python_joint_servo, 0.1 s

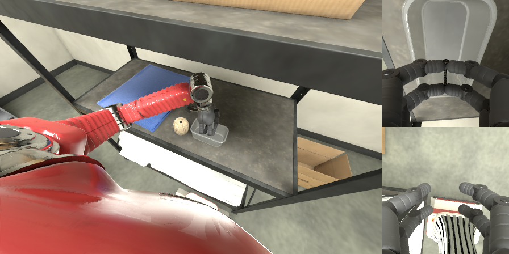R joints 47 111 -102 137 -139 49 40, 141 -513 875, 5 -19 -98, -99 -16 -2, 39, tips 18 -28 147, 18 27 146, -18 27 146, -18 -27 146. L joints 42 32 -51 115 -124 96 63, 437 90 937, 10 -24 -97, 100 3 9, 0, tips 18 8 131, 18 -8 131, -18 -7 131, -18 7 131. Torso joints 522. Head 25 54. Camera 85 30 1436, 53 24 -81, 42 -91 0
right.servo_j([0.814, 1.946, -1.783, 2.388, -2.434, 0.851, 0.696])
right.gripper.move(0.039)
right.move_thumb(0.018, -0.028, 0.147)
right.move_index(0.018, 0.027, 0.146)
right.move_middle(-0.018, 0.027, 0.146)
right.move_ring(-0.018, -0.027, 0.146)
left.servo_j([0.727, 0.554, -0.885, 2.006, -2.164, 1.681, 1.098])
left.gripper.move(0.000)
left.move_thumb(0.018, 0.008, 0.131)
left.move_index(0.018, -0.008, 0.131)
left.move_middle(-0.018, -0.007, 0.131)
left.move_ring(-0.018, 0.007, 0.131)
torso.move(0.522)
head.move(0.430, 0.949)

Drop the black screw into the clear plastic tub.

right.gripper.move(0.038)
left.move_thumb(0.018, 0.009, 0.131)
left.move_index(0.018, -0.009, 0.131)
left.move_middle(-0.018, -0.008, 0.131)
left.move_ring(-0.018, 0.008, 0.131)
